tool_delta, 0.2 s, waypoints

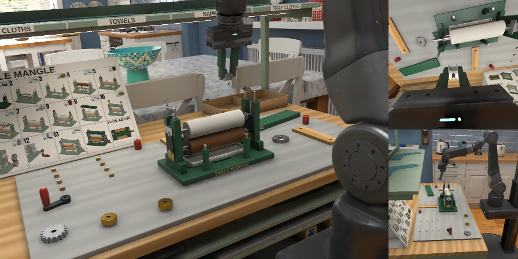R 76 172 963, -7 98 17, -91 0 -41, 22. Base. Camera 1184, -2 32 95, 100 7 0

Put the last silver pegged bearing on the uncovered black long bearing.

R541469486500500499492 B500499500
